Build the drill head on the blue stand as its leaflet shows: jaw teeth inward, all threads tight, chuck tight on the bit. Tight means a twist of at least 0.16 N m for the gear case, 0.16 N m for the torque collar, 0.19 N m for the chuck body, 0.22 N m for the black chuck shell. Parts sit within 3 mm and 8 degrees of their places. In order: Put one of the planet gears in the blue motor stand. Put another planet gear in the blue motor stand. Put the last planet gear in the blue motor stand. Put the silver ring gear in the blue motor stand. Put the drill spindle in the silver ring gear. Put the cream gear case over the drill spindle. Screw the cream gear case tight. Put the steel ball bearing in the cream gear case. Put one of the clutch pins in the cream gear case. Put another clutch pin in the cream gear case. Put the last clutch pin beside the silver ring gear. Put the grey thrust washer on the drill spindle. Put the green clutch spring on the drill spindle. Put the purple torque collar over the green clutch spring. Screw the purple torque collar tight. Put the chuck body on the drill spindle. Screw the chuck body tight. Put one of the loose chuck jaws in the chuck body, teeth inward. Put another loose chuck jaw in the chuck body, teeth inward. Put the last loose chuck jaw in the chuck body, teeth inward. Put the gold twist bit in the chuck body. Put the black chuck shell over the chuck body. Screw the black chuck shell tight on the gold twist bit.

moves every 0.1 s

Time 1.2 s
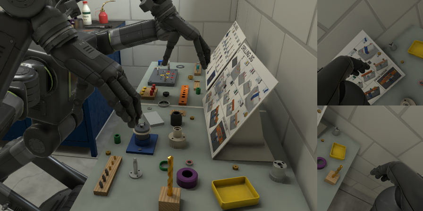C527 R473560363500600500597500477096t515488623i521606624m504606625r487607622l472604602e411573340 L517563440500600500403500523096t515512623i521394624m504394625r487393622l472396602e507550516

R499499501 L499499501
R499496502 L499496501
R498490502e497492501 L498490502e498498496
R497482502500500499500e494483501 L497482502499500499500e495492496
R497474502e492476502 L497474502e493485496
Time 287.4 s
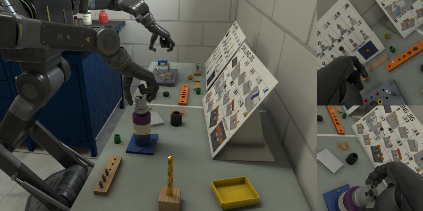C527 R483592441499600500585501552043t515517624i523576625m507576625r490540566l478540558e402524384 L502592571500600499401500514033t515486608i516420609m506456574r490459566l478460560e438541644

R500499500500462499500e507520499
R499499500501459500500e512525502 Le500500500
R499499500501453500500l500499501
R500499500501448500500
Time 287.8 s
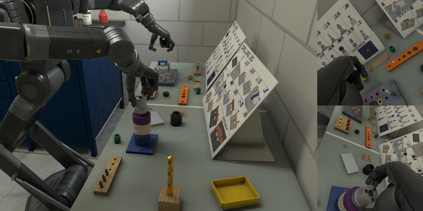C527 R483592441500600500546501589043t515517624i523576625m507576625r490540566l479540559e407531385 L502592571500600500401500514033t515486608i516420609m506456574r490459566l478460560e438541644

R500500500500444500500
R500499501500442500500
R500499501500441500500
R500499501500441500500e547502529
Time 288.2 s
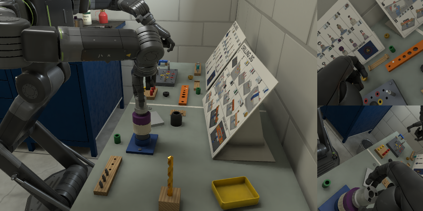C527 R483592441500600500473500596043t515517624i523576625m507576625r490540566l478539560e423534392 L502592571500600500401500514033t515486608i516420609m506456574r490459566l478460560e438541644

R499500500499441500500e544495531
R499499499499441500500
R499499499499441499500e534492530
R500499499499441499500e530489529
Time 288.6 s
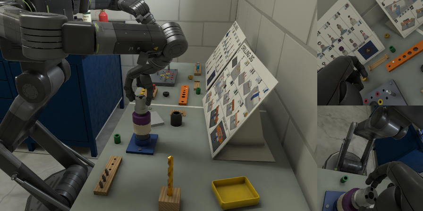C527 R483592441500600502413499550043t515517624i523576625m507576625r490540566l478539560e437533403 L502592571500600500401500514033t515486608i516420609m506456574r490459566l478460560e438541644

R500499499498441499500e525481527
R500498499498448500500e519478523
R499499499498467500500
hold
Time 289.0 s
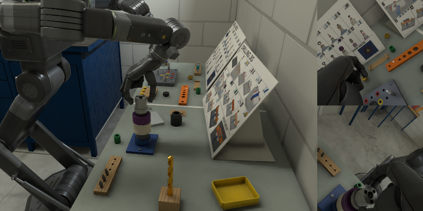C527 R484592441500600501401500487043t515517624i523576625m507576625r490540566l478539560e445526411 L502592571500600499401500514033t515486608i516420609m506456574r490459566l478460560e438540644

hold
hold
hold
hold
hold
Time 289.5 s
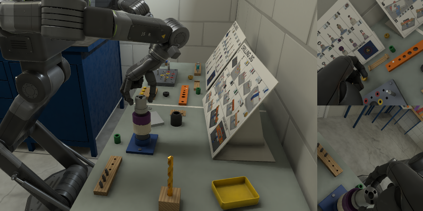C527 R484592441500600500401500485043t515517624i523576625m507576625r490540566l478539560e445526411 L502592571500600499401500514033t515486608i516420609m506456574r490459566l478460560e438541644

R500499499
R500499499
hold
hold
Rt500504500i500497500m499497500
